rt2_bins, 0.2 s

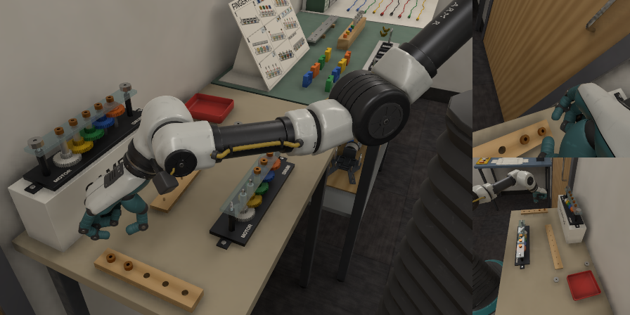R 662 -206 97, 0 0 -100, 100 -2 0, 14, tips 17 27 106, 17 67 108, 6 44 74, -10 41 66, -21 39 60. Base. Camera 605 302 608, -23 -77 -59, -96 28 0

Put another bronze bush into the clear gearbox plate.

0 128 128 110 128 128 128 218 128 128 128 128 128 128 128 128 128 128 128 128 128 128 128 128 128 128
